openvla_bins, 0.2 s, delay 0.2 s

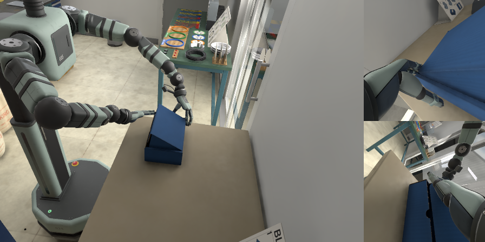R -185 26 1116, 31 70 64, 51 -69 51, 26, tips 47 87 63, 22 121 81, 3 130 85, -14 121 83. L -12 -6 1191, -33 90 27, -80 -42 42, 81, tips 12 10 103, 17 -89 104, 3 -90 106, -10 -90 102. Base. Camera 1628, 9 -78 -62

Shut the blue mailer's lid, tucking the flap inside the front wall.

128 128 128 128 128 128 80 128 128 128 128 128 128 128 128 128 128 128 127 128 128 128 128 128 128 255 128 128 128 128 128 128 128 128 128 128 128 128 128 128 128
